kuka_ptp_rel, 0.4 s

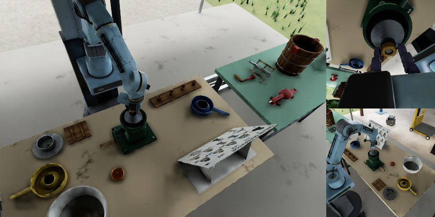R joints 11 28 18 103 -26 59 41, 553 21 240, 1 1 -100, -71 -70 -1, 36. Torso joints 455. Base. Camera 1032 -191 973, -48 36 -80, 50 86 9

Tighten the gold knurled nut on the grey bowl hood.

PTP_REL {A1 8.66, A2 0.55, A3 12.43, A4 2.26, A5 -7.34, A6 0.79, A7 -39.85}
